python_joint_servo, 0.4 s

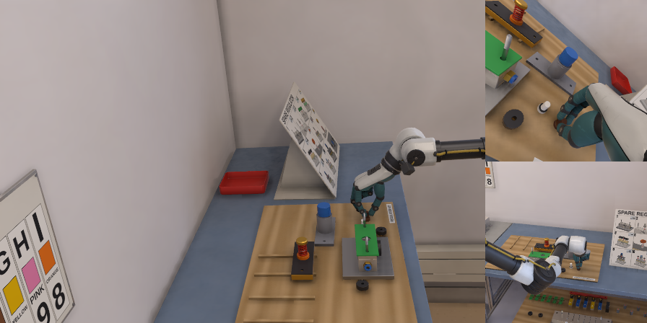R joints 9 49 77 49 -48 -1, 477 -572 37, 6 -1 -100, 99 -16 6, 3, tips 15 38 124, 24 55 125, 5 56 124, -10 42 56, -22 41 51. Torso joints 355. Base. Camera 737 746 776, 4 -92 -39, -99 0 -12
arm.servo_j([0.153, 0.860, 1.351, 0.860, -0.836, -0.013])
arm.gripper.move(0.003)
arm.move_thumb(0.015, 0.038, 0.124)
arm.move_index(0.024, 0.055, 0.125)
arm.move_middle(0.005, 0.056, 0.124)
arm.move_ring(-0.010, 0.042, 0.056)
arm.move_little(-0.022, 0.041, 0.051)
torso.move(0.355)
base.move(0.000, 0.000, 0.000)

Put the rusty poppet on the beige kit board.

arm.gripper.move(0.021)
arm.move_thumb(0.015, 0.028, 0.124)
arm.move_index(0.024, 0.066, 0.125)
arm.move_middle(0.005, 0.065, 0.125)
arm.move_ring(-0.010, 0.041, 0.059)
arm.move_little(-0.022, 0.040, 0.053)
